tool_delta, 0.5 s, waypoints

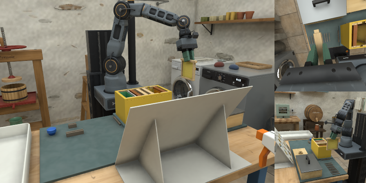R 270 152 1080, 14 94 -31, -91 0 -41, 17. Base. Camera 441, 0 29 96, 100 1 0

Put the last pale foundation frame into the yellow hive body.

R501687504499500500484 B500500500
